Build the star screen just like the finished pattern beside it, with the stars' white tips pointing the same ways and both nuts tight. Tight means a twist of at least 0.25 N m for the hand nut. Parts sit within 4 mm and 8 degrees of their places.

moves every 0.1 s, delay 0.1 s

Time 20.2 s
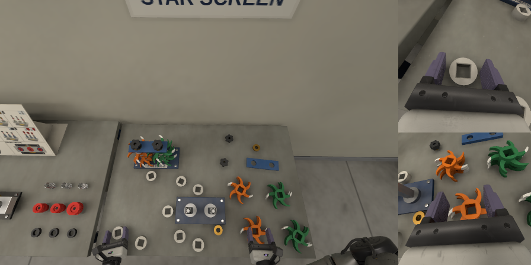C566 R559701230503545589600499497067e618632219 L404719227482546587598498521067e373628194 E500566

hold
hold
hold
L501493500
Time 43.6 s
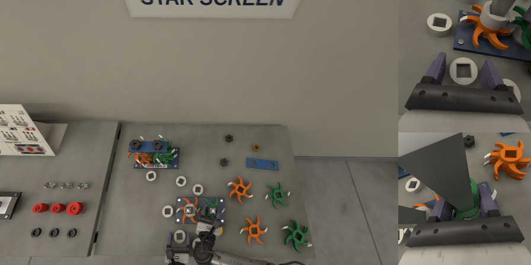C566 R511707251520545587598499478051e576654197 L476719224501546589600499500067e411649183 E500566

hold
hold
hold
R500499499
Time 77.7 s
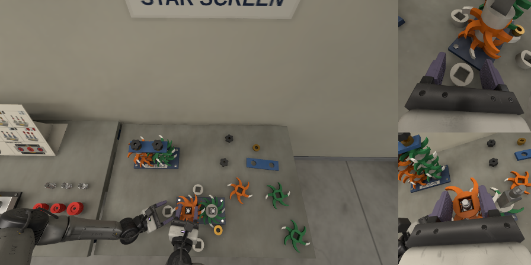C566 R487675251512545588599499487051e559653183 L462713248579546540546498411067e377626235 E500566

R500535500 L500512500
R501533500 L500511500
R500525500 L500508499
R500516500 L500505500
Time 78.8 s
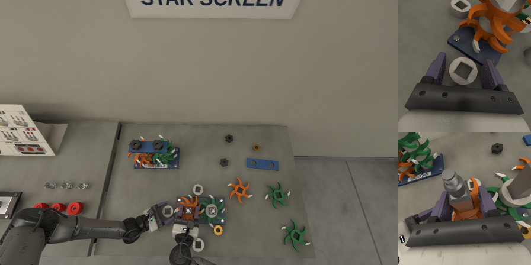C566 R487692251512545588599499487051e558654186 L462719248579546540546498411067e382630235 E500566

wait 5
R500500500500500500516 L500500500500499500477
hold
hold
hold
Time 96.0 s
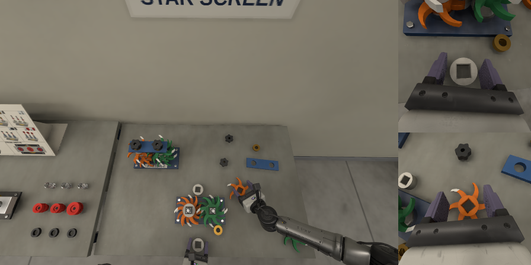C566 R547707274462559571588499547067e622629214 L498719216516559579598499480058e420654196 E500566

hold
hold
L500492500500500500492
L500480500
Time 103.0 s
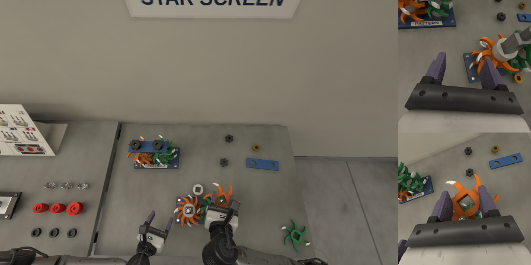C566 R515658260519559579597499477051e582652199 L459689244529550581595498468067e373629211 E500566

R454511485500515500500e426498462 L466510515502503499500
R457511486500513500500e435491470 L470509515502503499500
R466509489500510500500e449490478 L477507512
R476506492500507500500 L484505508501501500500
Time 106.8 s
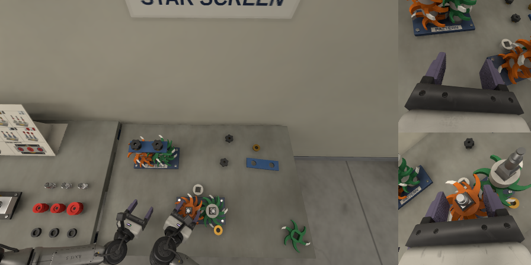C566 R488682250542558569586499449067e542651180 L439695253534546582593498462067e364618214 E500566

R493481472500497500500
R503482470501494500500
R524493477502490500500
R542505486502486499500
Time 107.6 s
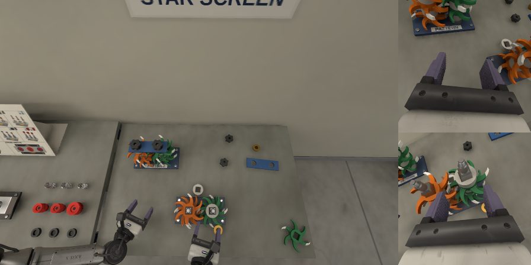C566 R508678234519555581597501477067e574647170 L439695253534546582593498462067e364618214 E500566

R549510490503485500500 L500500500
R548509489503486500500
R547509489503486499500
R547510489502485499500
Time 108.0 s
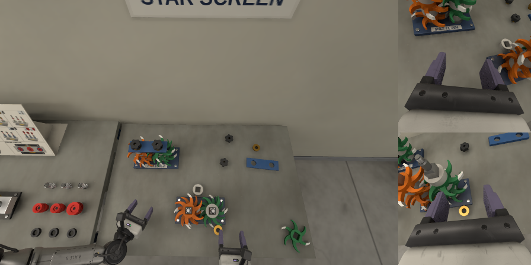C566 R530683229500551586600501499067e604637175 L439695253534546582593498462067e364618214 E500566

R548510489502486500500
R549510490503486500500
R549510492503487500500e536465521
R549512494502489499500e530468521
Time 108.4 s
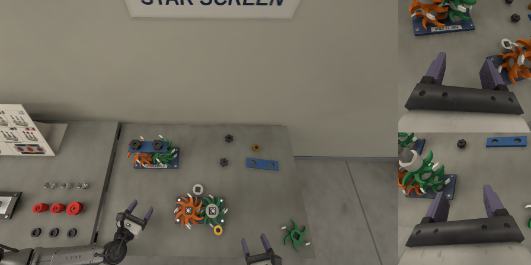C566 R554688224479547586597501523067e630617185 L439695253534546582593498462067e364618214 E500566

R549514496501491499500
R548515497501492500500
R548517498501494500500
R549518500501496500500
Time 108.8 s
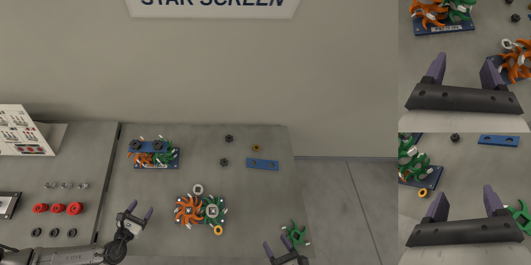C566 R573693222469546583594500535067e637608190 L439695253534546582593498462067e364618214 E500566

R549519502
R549519504500499500500
R546518504
R541517504
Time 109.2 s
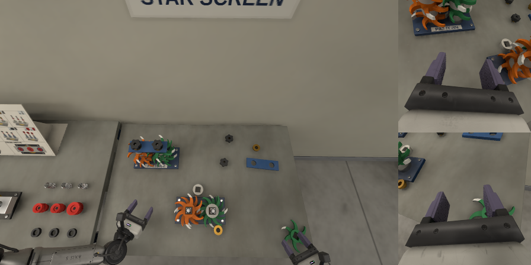C566 R597702224466545583593500538067e640604194 L439695253534546582593498462067e364618214 E500566

R530514503
R519509502
R509505501
R503501500
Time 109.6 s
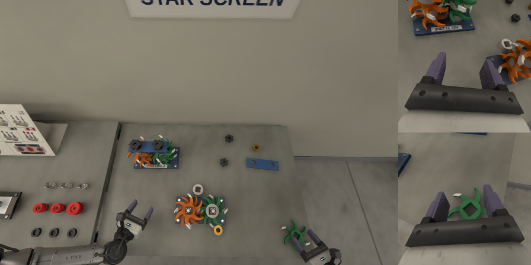C566 R607707225466545583593500538067e639606195 L438695253534546582593498462067e364618214 E500566

hold
hold
L505498504496500501500
L511495508491499502500
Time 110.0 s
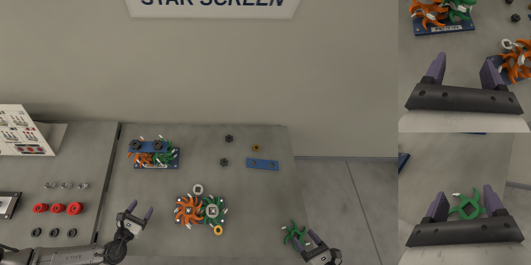C566 R607707225467545583593500538067e639606195 L439695253534547581593498462067e364618214 E500566

L516491512487497503500
L519489513484497504500
L520487514483497504500
L520486515483497504500
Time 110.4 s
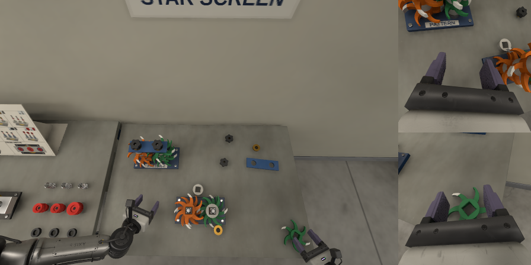C566 R607707225467545583593500538067e639606195 L446691258528565571594495467067e364617219 E500566

L521487514482497504500
L521488513482497504500
L521490512482497504500
L521491511482497504500
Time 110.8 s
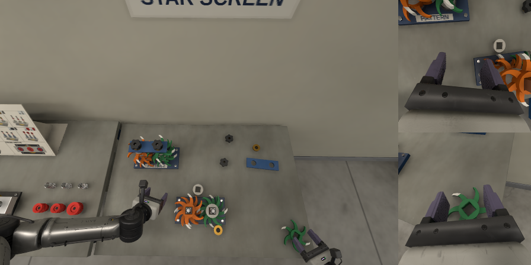C566 R607707225467545583593500538067e639606195 L455685265521582552596493473067e368619230 E500566

L523493510482497504500
L524494509482496504500
L525496507482496505500
L525498506482497505500
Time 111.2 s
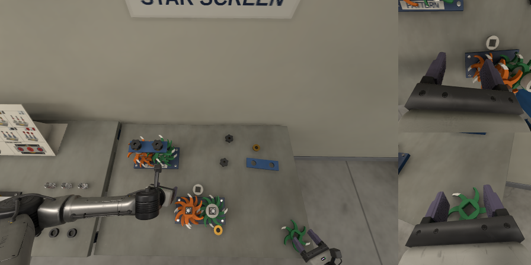C566 R607707225467545583593500538067e639606195 L465682269513595529598492480067e378622244 E500566

L526500504483497504500
L527502503483497504500
L528504501482497504500
R500500500 L529505501482497504500
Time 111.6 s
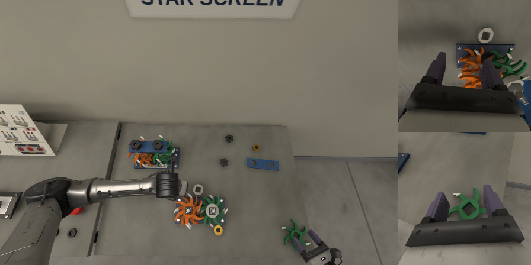C566 R607707225467545583593500538067e639606195 L477682271506600503599494486067e392626256 E500566

L530505501483497504500
L530506501483497504500
L529511501483496504500
L526517500485497504500
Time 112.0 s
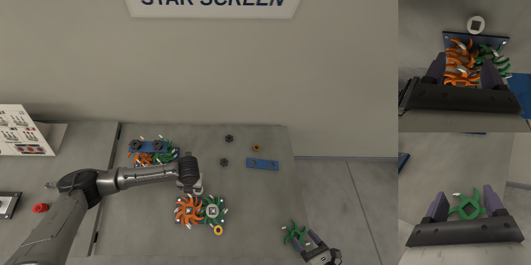C566 R607707225467545583593500538067e639606195 L490685272501597476600497492067e409630263 E500566

L516528500490498502500
L506536500
L499540500
L499538500
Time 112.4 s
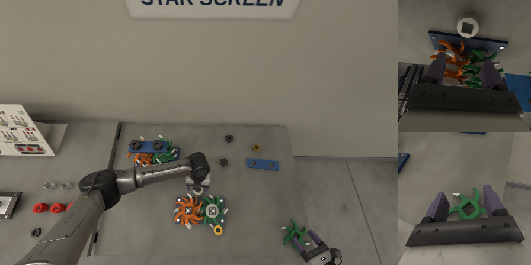C566 R607707225467545583593500538067e639606195 L496698272499593464600499495067e421635263 E500566

L500531500
L500522500
L499512500
hold
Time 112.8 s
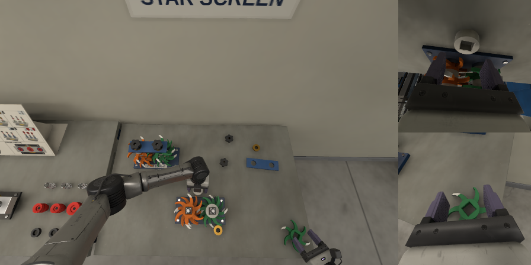C566 R607707225467545583593500538067e639606195 L496711272499593465600499495067e426638260 E500566

hold
hold
L500506500500503500500
L501512500500505500500
L502518500500505500500
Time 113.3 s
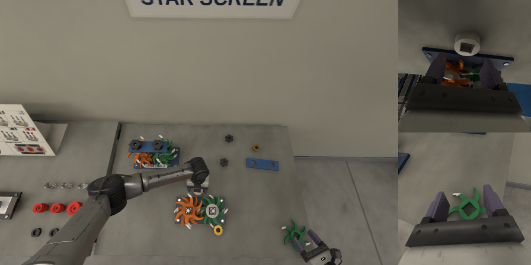C566 R607707225467545583593500538067e639606195 L496712272498594465600499493067e426638260 E500566

L501522501500505500500
L500519500
L500513500
L500507500
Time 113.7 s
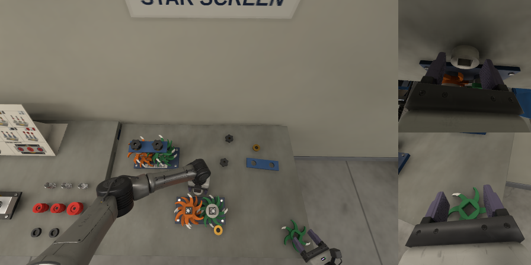C566 R607707225467545583593500538067e639606195 L496720272496594465599499487067e432640259 E500566

hold
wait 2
L499500500500500500477
hold
hold
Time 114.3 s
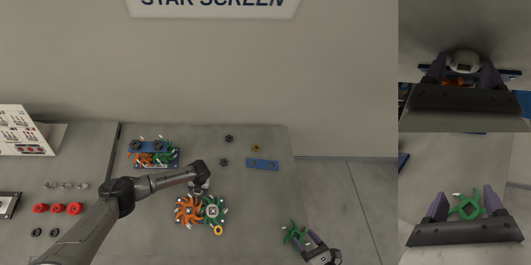C566 R607707225467545583593500538067e639606195 L496722272496594465599499486067e433640258 E500566

hold
hold
hold
hold
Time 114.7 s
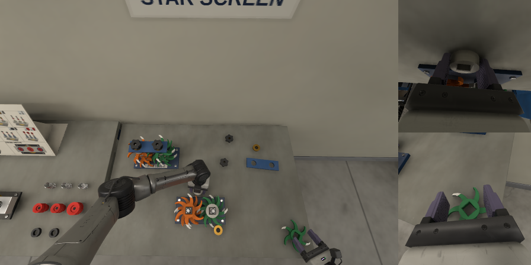C566 R607707225467545583593500538067e639606195 L496722272496594465599499486052e433640258 E500566

hold
L500493501500500500492
L500483501
L500470502
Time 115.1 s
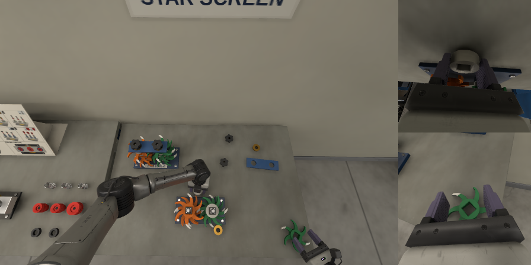C566 R607707225467545583593500538067e639606195 L496720272496594465599499487051e432640259 E500566

L501459502500499500500
L501452503
L501450503499499500500
L501450503499499500500
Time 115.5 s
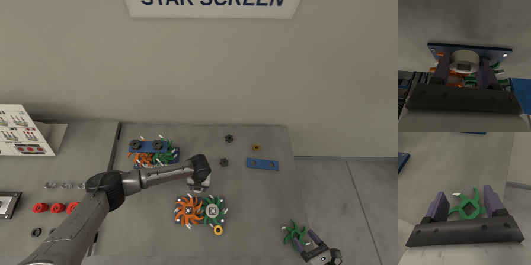C566 R607707225467545583593500538067e639606195 L497701273497594466599499488051e425636262 E500566

L501450503499498500500
L501449502
L501449501500499501500
L498451493500498501500
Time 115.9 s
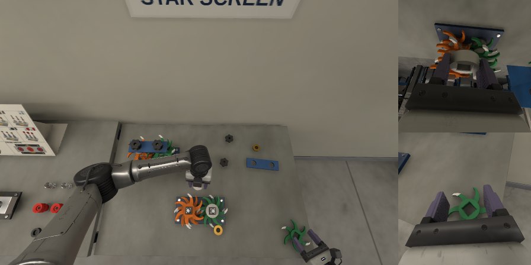C566 R607707225467545583593500538067e639606195 L497679274498594465599499490051e420630268 E500566

L494457482499498500500e487489507
L488469470499498500500e482486507
L484484461e480493499
L483495457499499500500e480504488
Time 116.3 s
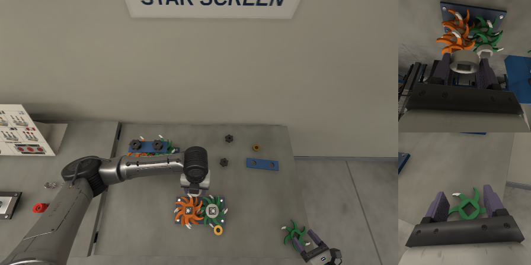C566 R607707225467545583593500538067e639606195 L493663265498594466600499493051e414625271 E500566

L483502456499498500500e482509483
L487508468
L494513485
L499513496
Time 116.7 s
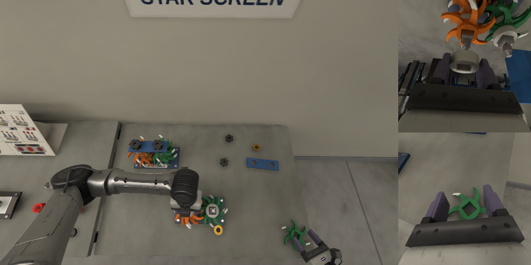C566 R607707225467545583593500538067e639606195 L487664249499594465600499495051e406627265 E500566

hold
hold
L500500500
hold
R500504500500499500500 L501506500
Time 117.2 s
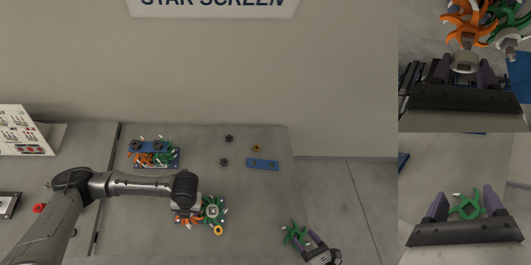C566 R607707225467545583593500538067e639606195 L487667249499594465600499495051e406628264 E500566

R500511499500497500500 L502517499
R500517499500496500500 L502524499
R500521500500497500500 L501525500
R500520501 L500523501
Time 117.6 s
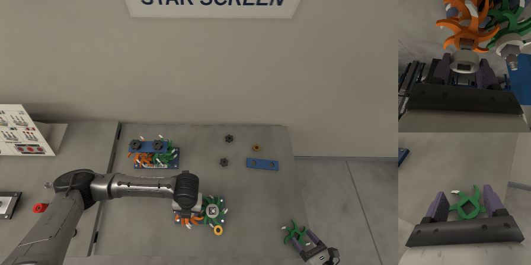C566 R607711224464545581591500541067e637610195 L488673248499594465600499495051e407630262 E500566

R499515500 L500519500
R500509500 L501512500
R501504500 L500505500
hold
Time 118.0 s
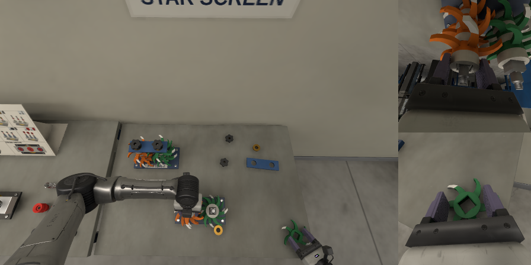C566 R607718225463545581591500542067e633616194 L488681248499594465600499495051e407632260 E500566

hold
hold
hold
R500500500 L500500500
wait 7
R500500500500499500477 L500500500500500500516
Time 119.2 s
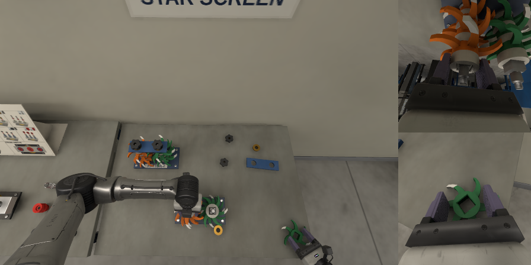C566 R607718225463545581591500542067e633616194 L488681248499594465600499495051e407632260 E500566

hold
hold
hold
hold
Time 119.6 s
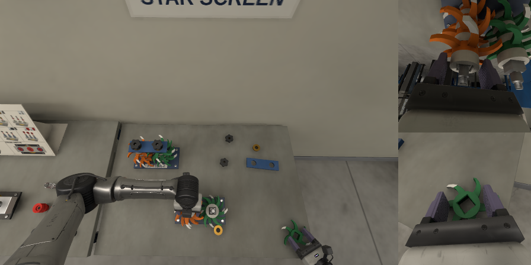C566 R607718225462545581590500543064e633616194 L488681248499594465600499495067e407632260 E500566

hold
hold
hold
R500498500500501500492 L500498500
R498487501 L500492500
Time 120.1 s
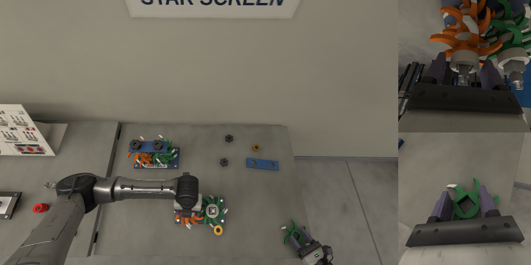C566 R607718225462545581590500543051e633616194 L488681248499594465600499495067e407632260 E500566

R494476502500502500500 L500484500
R483471506500505500500 L500474501
R470469510500509500500 L496468500501500500500
R461471512501511500500 L483475499503500500500
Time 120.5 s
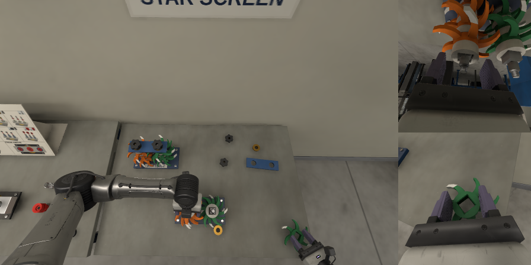C566 R603709226466546582592500538051e637609194 L488674248499594465600499495067e406630262 E500566

R459473511501512500500 L471487498505500500500
R458474511500513500500 L463499496506500500500
R459475512500512500500 L462508496507500500500
R459474512501512501500 L462512496508500500500
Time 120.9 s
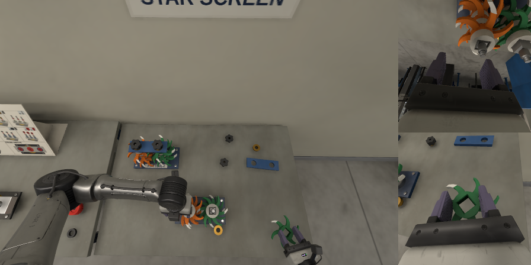C566 R586697231482546587598499521051e638606191 L477667247500596472600499495067e395625261 E500566

R459474511501513501500 L462513495508500499500
R459474510501513500500e483523491 L461513495507500499500
R459474511501512500500 L461513497507500500500
R459474512500512500500 L462513498508500500500
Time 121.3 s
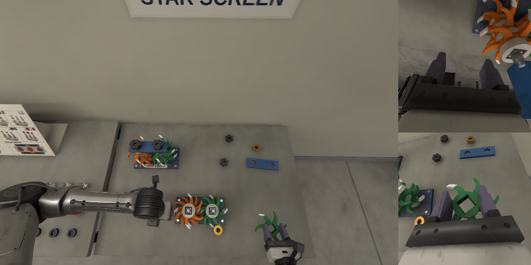C566 R567685236499545589600499501051e633614187 L460673245501599483600499495067e378618250 E500566

R460474511500513500500 L463513497508500499500
R459475510501512500500 L466511496507500500500
R459475511501512500500 L472509498506500500500
R460475511500513500500 L481507499504500500500
